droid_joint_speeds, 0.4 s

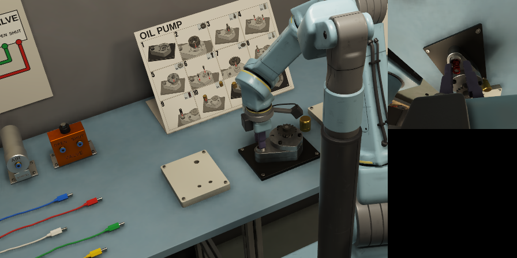R joints 22 21 36 127 -32 44 -63, 434 47 71, 0 -1 -100, 98 -17 0, 20. Torso joints 437. Camera -518 540 972, 75 -25 -61, -40 -91 -12

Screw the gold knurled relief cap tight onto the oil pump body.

[0.11, -0.13, 0.09, -0.07, 0.09, 0.20, -0.23, 0.48, 0.000]
